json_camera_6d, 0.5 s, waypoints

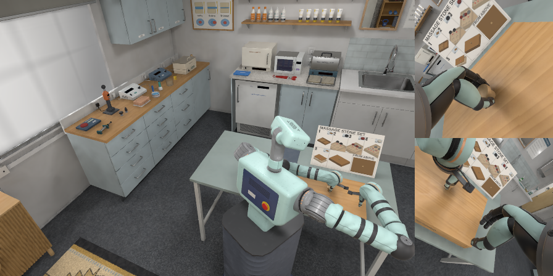R 830 347 1353, 6 82 57, 58 -49 65, 34, tips 13 16 105, 18 63 105, 3 63 105. L 779 322 1583, 7 82 57, -41 55 -73, 21, tips 12 -23 104, 18 -57 107, 4 -55 107. Base. Camera 1296, -6 -82 -57
{"right": {"position": [0.830, 0.347, 1.353], "rotation": [-0.814, -0.287, 0.504, 0.577, -0.492, 0.652], "gripper": 0.034, "thumb": [0.013, 0.016, 0.105], "index": [0.018, 0.063, 0.105], "middle": [0.003, 0.063, 0.105]}, "left": {"position": [0.779, 0.322, 1.583], "rotation": [0.910, 0.181, -0.372, -0.408, 0.547, -0.731], "gripper": 0.021, "thumb": [0.012, -0.023, 0.104], "index": [0.018, -0.057, 0.107], "middle": [0.004, -0.055, 0.107]}, "base": [0.000, 0.000, 0.000]}

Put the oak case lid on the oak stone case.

{"right": {"position": [0.830, 0.347, 1.352], "rotation": [-0.814, -0.287, 0.504, 0.577, -0.493, 0.651], "gripper": 0.034, "thumb": [0.013, 0.016, 0.105], "index": [0.018, 0.062, 0.105], "middle": [0.003, 0.063, 0.105]}, "left": {"position": [0.779, 0.322, 1.582], "rotation": [0.910, 0.181, -0.373, -0.408, 0.546, -0.732], "gripper": 0.023, "thumb": [0.012, -0.021, 0.104], "index": [0.018, -0.058, 0.107], "middle": [0.004, -0.056, 0.107]}, "base": [0.000, 0.000, 0.000]}
